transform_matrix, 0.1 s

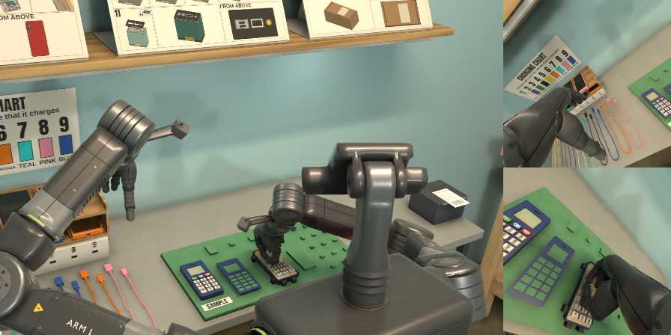R 490 -147 33, -18 -11 -98, 98 -7 -17, 0, tips 17 37 106, 18 57 108, 7 44 67, -10 42 60, -22 40 55. L 480 216 303, 0 0 -100, -100 0 0, 96, tips 15 12 123, 21 -106 124, 4 -106 125, -13 -107 122, -28 -104 102. Base. Camera -423 478 864, 76 -46 -46, -49 -87 6
right matrix: 0.052 0.983 -0.177 0.490 0.992 -0.071 -0.106 -0.147 -0.116 -0.170 -0.979 0.033; gripper: 0.000; thumb: 0.017 0.037 0.106; index: 0.018 0.057 0.108; middle: 0.007 0.044 0.067; ring: -0.010 0.042 0.060; little: -0.022 0.040 0.055
left matrix: 0.000 -1.000 0.000 0.480 -1.000 0.000 0.000 0.216 0.000 0.000 -1.000 0.303; gripper: 0.096; thumb: 0.015 0.012 0.123; index: 0.021 -0.106 0.124; middle: 0.004 -0.106 0.125; ring: -0.013 -0.107 0.122; little: -0.028 -0.104 0.102
base: 0.000 0.000 0.000

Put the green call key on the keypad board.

right matrix: 0.046 0.987 -0.153 0.489 0.993 -0.062 -0.104 -0.146 -0.113 -0.147 -0.983 0.032; thumb: 0.017 0.039 0.105; index: 0.018 0.056 0.106; middle: 0.007 0.044 0.068; ring: -0.011 0.042 0.060; little: -0.021 0.040 0.055
left matrix: 0.000 -1.000 0.000 0.480 -1.000 0.000 0.002 0.217 -0.002 0.000 -1.000 0.303
